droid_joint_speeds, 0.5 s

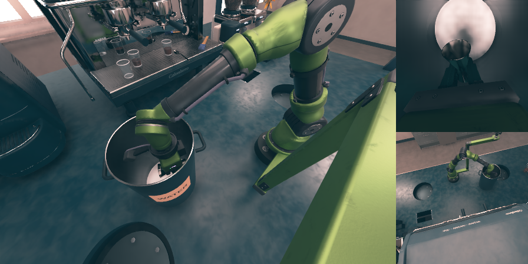R joints -53 29 10 93 -24 74 153, 203 384 118, -7 -5 -100, 94 -33 -5, 25. Camera 33 449 538, 43 -42 -80, -70 -72 0

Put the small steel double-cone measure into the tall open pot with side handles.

[-0.02, 0.24, -0.03, 0.11, 0.10, -0.42, 0.15, 1.00]
